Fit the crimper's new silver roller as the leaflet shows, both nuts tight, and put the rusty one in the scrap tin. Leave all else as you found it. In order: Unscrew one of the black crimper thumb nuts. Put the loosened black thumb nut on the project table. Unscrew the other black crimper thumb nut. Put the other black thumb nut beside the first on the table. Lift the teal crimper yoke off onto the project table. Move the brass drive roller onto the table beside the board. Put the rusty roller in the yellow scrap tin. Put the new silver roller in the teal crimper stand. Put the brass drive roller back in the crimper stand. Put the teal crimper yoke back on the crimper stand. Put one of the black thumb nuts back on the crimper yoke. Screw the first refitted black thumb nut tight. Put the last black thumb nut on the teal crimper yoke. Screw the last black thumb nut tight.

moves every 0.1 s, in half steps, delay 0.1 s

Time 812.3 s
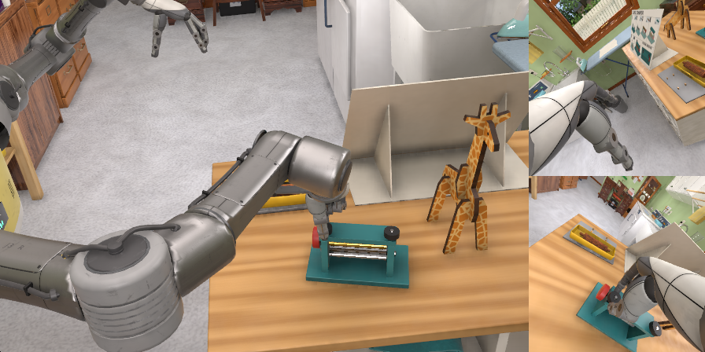C533 R516662449504600501517498599009t516535634i516574635m507549568r489547560e457603356 L437623585500600500402500482104t509510633i525388635m506387635r489387631e345625607

R497498497500520500500t501512496
R499498499500522500500t501512496
R499498499501524501500t501512496
R497498497503524500500t501513496
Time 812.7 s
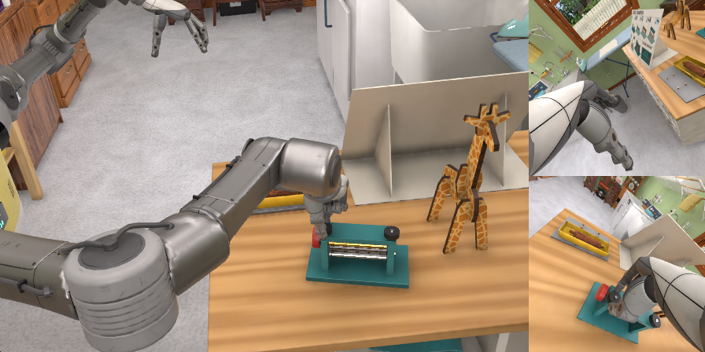C533 R516662450503600501532498595009t516535634i517573635m507549568r489547560e456601354 L437623585500600500402500482104t509510633i525388635m506387635r489387631e345625607

R499498496501522499500t501513496i501487497
R497498497500522500500t501513496
R497498497500522500500
R499498499500518500500
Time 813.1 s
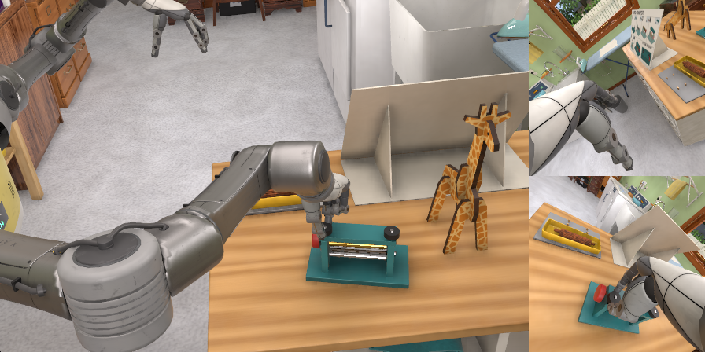C533 R516662449503600501546498589009t516535634i517573635m507549568r489547560e455600353 L437623585500600500402500482104t509510633i525388635m506387635r489387631e345625607

R500498497500512500500
R499498496500508500500
R497498497500508500500
R499498499500498500500
